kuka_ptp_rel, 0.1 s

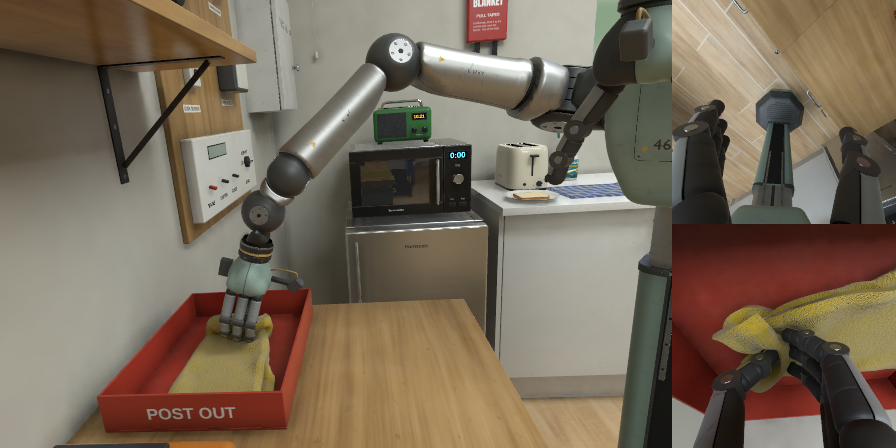R joints -66 145 5 68 -21 23 89, 650 -573 35, 23 -18 -95, 69 72 3, 8, tips 0 -14 146, 23 7 147, 0 12 148, -23 9 147. L joints 140 4 -114 92 -69 49 -95, 485 -17 337, 0 0 -100, 0 -100 0, 126, tips 0 76 145, 23 -74 147, 0 -74 147, -23 -74 147. Torso joints 773. Camera 970 87 414, -64 -73 -26, -74 67 -7

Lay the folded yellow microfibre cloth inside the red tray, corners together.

R: PTP_REL {A1 0.20, A2 -0.08, A3 -0.08, A4 -0.05, A5 -0.06, A6 0.44, A7 -0.15}
R: GRIP(0.0)
